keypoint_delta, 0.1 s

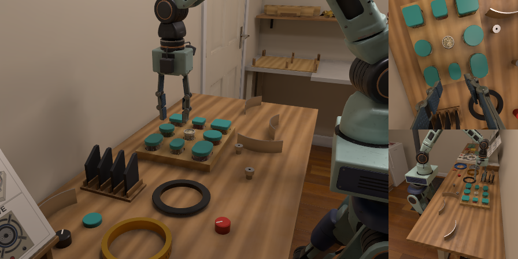R -55 349 895, 0 100 0, 95 0 -33, 55. Base. Camera 496, 0 41 91, 100 0 0

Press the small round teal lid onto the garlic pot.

R500500500 B500500500
